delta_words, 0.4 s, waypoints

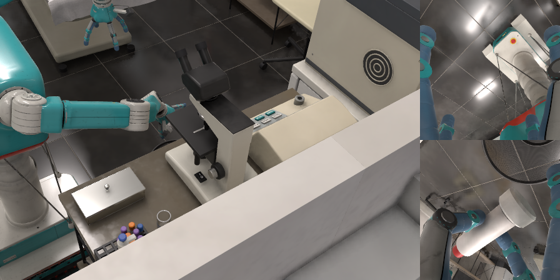R -61 1485 1441, 36 85 39, -77 3 64, 19, tips 0 -16 122, 75 0 122, 0 17 122, -83 0 119. L -286 1044 1403, 0 100 0, 57 0 -82, 126, tips 0 73 123, 73 0 123, 0 -73 123, -73 0 123. Camera 2056, 5 74 67, 100 -6 0

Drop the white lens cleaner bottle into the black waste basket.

R right 2 down 64 away 12 tipaway 2 ccw 4 tipright 3 close 15t500513493m500481490r498500499 L right 0
